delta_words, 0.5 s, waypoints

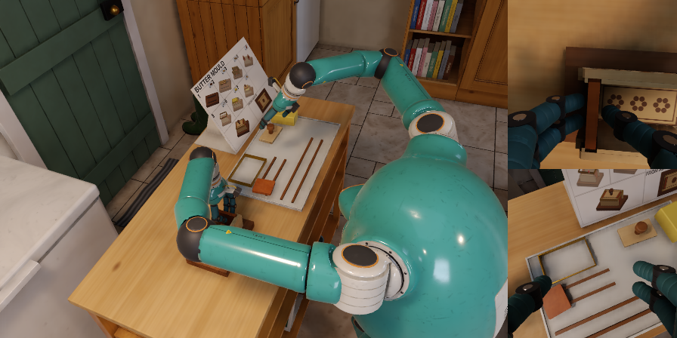R 3 799 1068, -37 86 35, 69 0 72, 81, tips 0 -50 146, 12 48 146, -12 48 147. L -157 956 802, 15 99 0, -38 6 -92, 16, tips 0 18 145, 12 -16 147, -12 -16 147. Base. Camera 1855, -5 69 72, 100 7 0

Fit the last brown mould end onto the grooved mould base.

R left 1 tipnear 1 open 1t500500500i500500500m500500500 L right 20 up 50 away 30 tipaway 4 ccw 18 tipright 7 open 51t500527500i500472500m500471500 B500499500
